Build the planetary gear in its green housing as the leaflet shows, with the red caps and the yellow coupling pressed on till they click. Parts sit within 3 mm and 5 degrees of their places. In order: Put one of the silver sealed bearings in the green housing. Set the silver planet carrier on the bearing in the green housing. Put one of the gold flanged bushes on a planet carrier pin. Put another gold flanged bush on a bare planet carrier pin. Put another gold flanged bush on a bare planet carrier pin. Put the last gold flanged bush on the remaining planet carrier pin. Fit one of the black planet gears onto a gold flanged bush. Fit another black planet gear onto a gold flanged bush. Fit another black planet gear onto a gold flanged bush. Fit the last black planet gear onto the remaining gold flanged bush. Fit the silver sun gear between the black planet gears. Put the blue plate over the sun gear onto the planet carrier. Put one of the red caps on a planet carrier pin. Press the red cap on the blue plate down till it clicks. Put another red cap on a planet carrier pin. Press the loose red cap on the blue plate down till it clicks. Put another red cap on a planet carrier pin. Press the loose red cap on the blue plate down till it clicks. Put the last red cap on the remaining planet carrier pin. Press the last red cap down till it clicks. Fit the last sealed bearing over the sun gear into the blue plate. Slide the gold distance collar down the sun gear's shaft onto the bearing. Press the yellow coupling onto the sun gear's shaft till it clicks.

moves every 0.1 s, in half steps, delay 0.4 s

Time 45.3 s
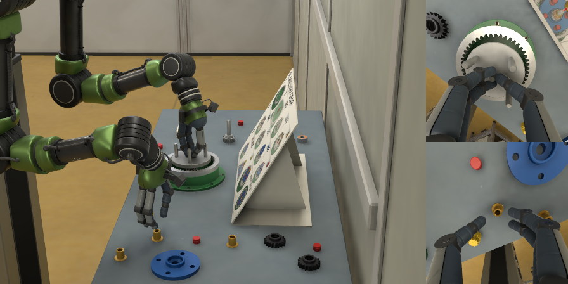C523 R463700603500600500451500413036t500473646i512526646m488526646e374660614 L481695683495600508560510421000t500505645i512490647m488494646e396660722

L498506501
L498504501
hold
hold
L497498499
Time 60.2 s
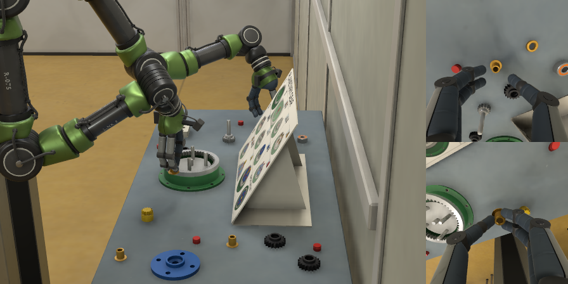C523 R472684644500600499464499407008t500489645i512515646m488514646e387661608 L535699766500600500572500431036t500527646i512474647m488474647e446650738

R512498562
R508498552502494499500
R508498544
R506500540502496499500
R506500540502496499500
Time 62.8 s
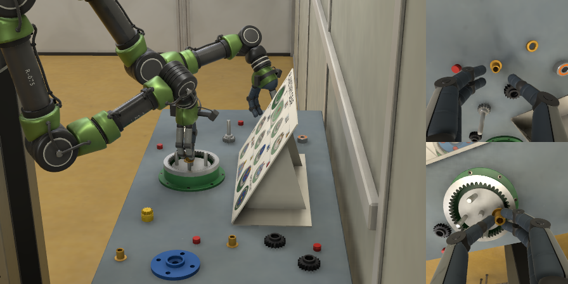C523 R479693676500600500475500403008t500489645i512515646m488514646e403660617 L535699766500600500572500431036t500527646i512474647m488474647e446650738

R497518499
R499512498
hold
hold
R497500499
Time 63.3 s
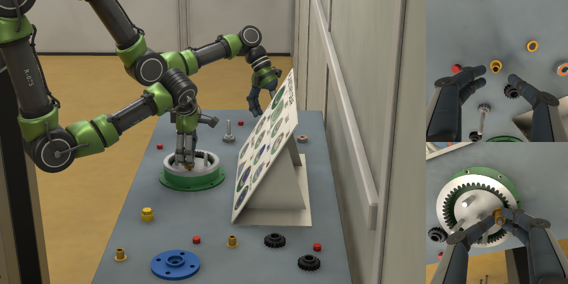C523 R479697676500600500475500403008t500489645i512515646m488514646e402660616 L535699766500600500572500431036t500527646i512474647m488474647e446650738

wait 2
Rt500503499i500496499m500497499
Rt500499500i500499500m500499500
Rt500499500i500502500m500502500
Rt500498500i500503500m500503500
Rt500497500i500504500m500504500
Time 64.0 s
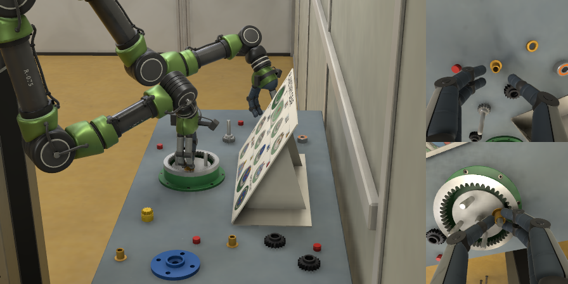C523 R479698676500600500475500403008t500489645i512515646m488514646e401660616 L535699766500600500572500431036t500527646i512474647m488474647e446650738

Rt500492500i500505500m500506500
Rt500493500m500504500
Ri500501500m500501501
hold
hold
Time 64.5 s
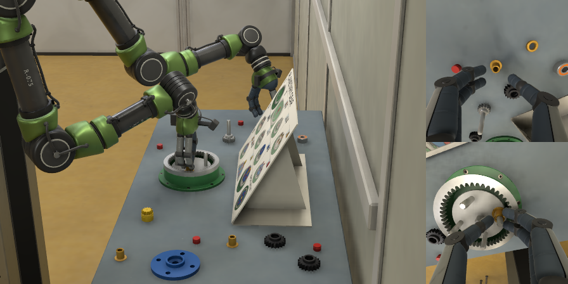C523 R479698676500600500475500403017t500484646i512519647m488518646e401660616 L535699766500600500572500431036t500527646i512474647m488474647e446650738

R497494499
R497486499
R497472499
R497458499
R496450495
R494448489
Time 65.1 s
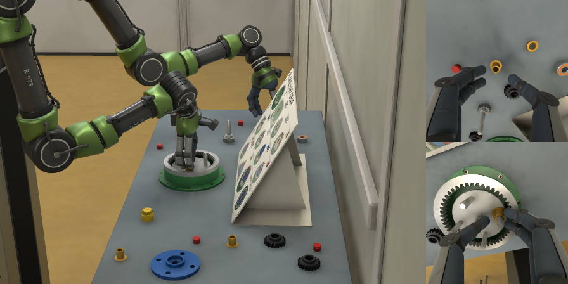C523 R479698676500600500475500403023t500479646i512520647m488519647e401660616 L535699766500600500572500431036t500527646i512474647m488474647e446650738

R488454479500502500500m500501500
R484464468500504500500
R480476456500506500500t500499500
R480486450500508500500
R477492442500508500500i500501500m500501500
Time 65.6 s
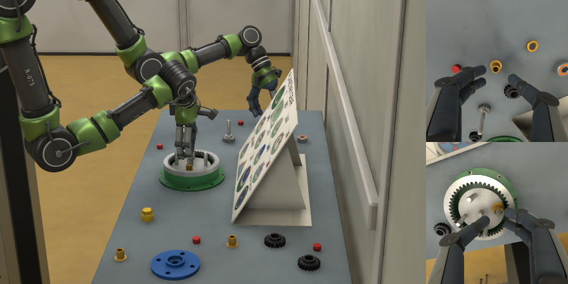C523 R479689675500600500475500403023t500479646i512520647m488519647e403660617 L535699766500600500572500431036t500527646i512474647m488474647e446650738

R474496435500508500500
R469496426500510500500t500499500
R463496416500512500500i500501500
R459498404498514501500t500499500i500501500m500501500
R457502394498514501500
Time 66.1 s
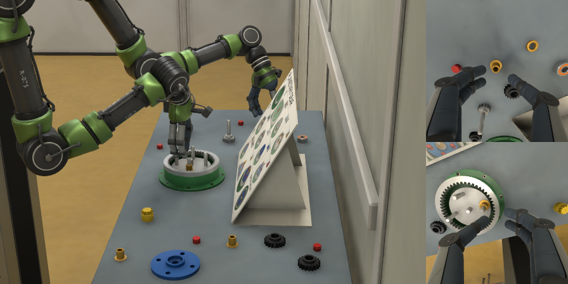C523 R475686665500600500470500405025t500478646i512520647m488520647e397661612 L535699766500600500572500431036t500527646i512474647m488474647e446650738

R457502388498514501500t500499500i500501500m500502500
R456500384500514500500i500501500
R456498384500516500500t500498500i500502500
R456498384500516500500t500499500
R454500385498516501500t500499500m500501500
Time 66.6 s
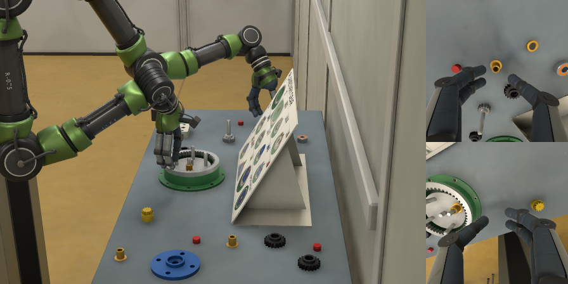C523 R468686649500600500463500407027t500477646i512521647m488521647e386661608 L535699766500600500572500431036t500527646i512474647m488474647e446650738

R454500385498516501500t500499500
R452500386498516501500i500501500m500502500
R454500387498516501500t500499500
R455500389498514501500t500499500i500501500
R461500393498514501500i500501500
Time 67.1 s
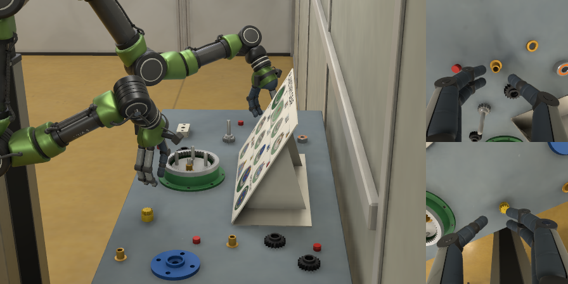C523 R459686624500600501452501412030t500476646i512523647m488523647e369659610 L535699766500600500572500431036t500527646i512474647m488474647e446650738

R464502400498512501500t500499500i500501500
R469500409498512501500i500501500
R472502417498510501500t500499500i500501500m500501500
R473504425498510501500
R473510433498508501500
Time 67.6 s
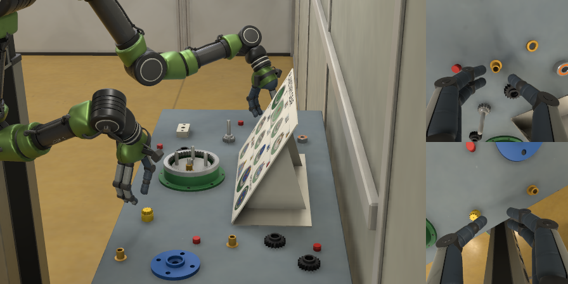C523 R451686604500600501444501417033t500474646i512524647m488525647e365657618 L535699766500600500572500431036t500527646i512474647m488474647e446650738

R476520441498508501500
R480534452498506501500i500501500
R486548467
R491554480
R493552492
